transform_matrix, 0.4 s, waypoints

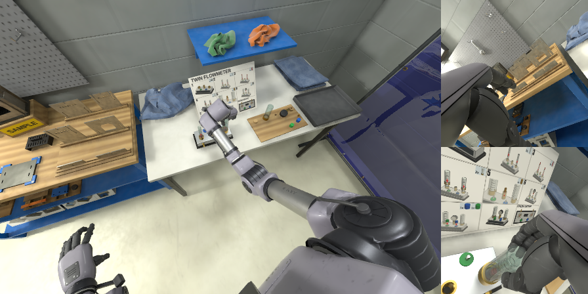R 592 -386 955, -1 1 -100, 40 -92 -1, 30, tips 13 23 124, 22 69 125, 5 68 124, -12 43 56, -28 40 51. L 432 322 1016, 48 6 -88, -88 8 -47, 96, tips 15 12 123, 26 -105 124, 5 -106 125, -16 -106 122, -40 -102 103. Base. Head -39 62. Camera 209 -40 1614, 36 -29 -88, -63 -78 0
right matrix: 0.916 0.401 -0.006 0.592 0.401 -0.916 0.011 -0.386 -0.001 -0.012 -1.000 0.955; gripper: 0.030; thumb: 0.013 0.023 0.124; index: 0.022 0.069 0.125; middle: 0.005 0.068 0.124; ring: -0.012 0.043 0.056; little: -0.028 0.040 0.051
left matrix: -0.041 -0.878 0.476 0.432 -0.995 0.081 0.063 0.322 -0.094 -0.471 -0.877 1.016; gripper: 0.096; thumb: 0.015 0.012 0.123; index: 0.026 -0.105 0.124; middle: 0.005 -0.106 0.125; ring: -0.016 -0.106 0.122; little: -0.040 -0.102 0.103
base: 0.000 0.000 0.000
head: -0.679 1.084

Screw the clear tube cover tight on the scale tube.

right matrix: 0.920 -0.392 0.000 0.595 -0.392 -0.920 0.003 -0.385 -0.001 -0.003 -1.000 0.954; gripper: 0.016; thumb: 0.019 0.039 0.121; index: 0.022 0.062 0.124; middle: 0.005 0.064 0.123; ring: -0.012 0.043 0.055; little: -0.027 0.040 0.051
left matrix: -0.042 -0.878 0.477 0.433 -0.995 0.081 0.062 0.322 -0.093 -0.472 -0.877 1.016
